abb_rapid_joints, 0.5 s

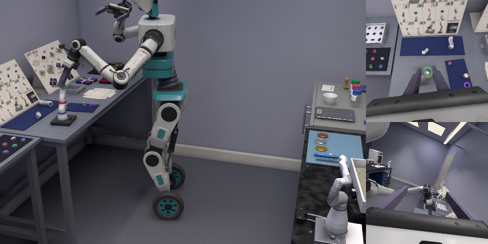R joints 69 21 -33 139 -115 64 21, 322 88 543, 28 96 -7, 94 -26 21, 128. L joints 40 47 -16 104 -127 98 17, 556 351 215, 47 -6 -88, -12 -99 1, 37. Torso joints 384. Base. Camera -188 2826 1041, 2 -92 -39, -100 -3 0
T_ROB_R: MoveAbsJ [68.9,21.4,-32.8,138.7,-114.7,64.1,20.5], vmax, fine, tool0;
T_ROB_R: g_MoveTo 128.0;
T_ROB_L: MoveAbsJ [40.4,47.2,-16.4,104.4,-127.1,98.3,16.5], vmax, fine, tool0;
T_ROB_L: g_MoveTo 36.7;
Set_torso [384.0];
Set_base [0.0,0.0,0.0];

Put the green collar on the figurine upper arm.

T_ROB_L: MoveAbsJ [40.0,47.2,-16.7,104.5,-127.5,97.9,16.6], vmax, fine, tool0;
T_ROB_L: g_MoveTo 0.0;
